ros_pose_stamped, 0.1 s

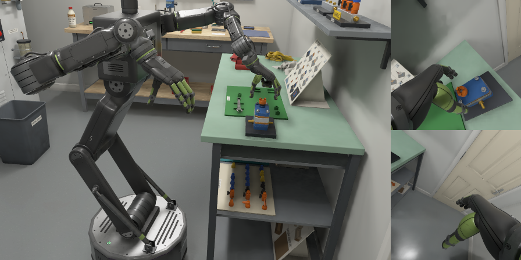R 342 -450 1137, 1 -1 -100, 100 0 1, 96, tips 15 -12 123, 21 106 124, 4 106 125, -13 107 122, -28 104 102. L 569 76 1005, 1 1 -100, -99 -14 -2, 84, tips 15 3 125, 24 -96 126, 6 -96 126, -10 -40 66, -21 -39 59. Base. Camera 630 -1271 1489, -23 87 -44, 96 26 2
right_pose: {position: {x: 0.3423, y: -0.4500, z: 1.1374}, orientation: {x: 0.707, y: 0.708, z: 0.000, w: 0.006}}
right_gripper: {position: 0.0960}
right_thumb: {thumb_x: 0.0150, thumb_y: -0.0120, thumb_z: 0.1231}
right_index: {index_x: 0.0211, index_y: 0.1057, index_z: 0.1242}
right_middle: {middle_x: 0.0040, middle_y: 0.1063, middle_z: 0.1253}
right_ring: {ring_x: -0.0125, ring_y: 0.1067, ring_z: 0.1216}
right_little: {little_x: -0.0281, little_y: 0.1044, little_z: 0.1022}
left_pose: {position: {x: 0.5692, y: 0.0760, z: 1.0055}, orientation: {x: -0.756, y: 0.655, z: -0.002, w: 0.008}}
left_gripper: {position: 0.0839}
left_thumb: {thumb_x: 0.0149, thumb_y: 0.0026, thumb_z: 0.1248}
left_index: {index_x: 0.0238, index_y: -0.0964, index_z: 0.1257}
left_middle: {middle_x: 0.0064, middle_y: -0.0962, middle_z: 0.1260}
left_ring: {ring_x: -0.0096, ring_y: -0.0402, ring_z: 0.0657}
left_little: {little_x: -0.0213, little_y: -0.0390, little_z: 0.0594}
base: {forward: 0.0000, left: 0.0000, turn_left: 0.000}

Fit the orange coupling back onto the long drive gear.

right_pose: {position: {x: 0.3419, y: -0.4501, z: 1.1374}, orientation: {x: 0.707, y: 0.708, z: 0.000, w: 0.006}}
left_pose: {position: {x: 0.5614, y: 0.0745, z: 1.0344}, orientation: {x: -0.755, y: 0.655, z: -0.002, w: 0.008}}
left_gripper: {position: 0.0960}
left_thumb: {thumb_x: 0.0150, thumb_y: 0.0120, thumb_z: 0.1233}
left_index: {index_x: 0.0238, index_y: -0.1054, index_z: 0.1237}
left_middle: {middle_x: 0.0063, middle_y: -0.1063, middle_z: 0.1254}
left_ring: {ring_x: -0.0096, ring_y: -0.0401, ring_z: 0.0657}
left_little: {little_x: -0.0211, little_y: -0.0390, little_z: 0.0595}
base: {forward: 0.0000, left: -0.0002, turn_left: 0.000}
